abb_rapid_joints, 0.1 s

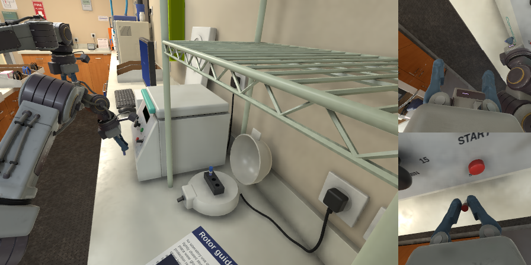R joints 137 -16 50 74 64 -40 28, 443 -16 88, 28 -20 -94, -57 -82 0, 10. L joints 163 -6 16 71 50 -92 -33, 392 164 273, 0 0 -100, 0 -100 0, 72. Torso joints 573. Base. Camera 58 -596 484, 74 49 -46, 56 -83 4
T_ROB_R: MoveAbsJ [136.9,-16.3,50.3,73.8,63.9,-40.3,28.2], vmax, fine, tool0;
T_ROB_R: g_MoveTo 10.0;
T_ROB_L: MoveAbsJ [163.2,-6.3,16.0,71.1,50.5,-91.7,-33.4], vmax, fine, tool0;
T_ROB_L: g_MoveTo 72.0;
Set_torso [573.3];
Set_base [0.0,0.0,0.0];

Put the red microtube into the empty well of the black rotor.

T_ROB_R: MoveAbsJ [137.5,-16.5,50.3,73.5,64.1,-41.1,27.9], vmax, fine, tool0;
T_ROB_R: g_MoveTo 7.0;
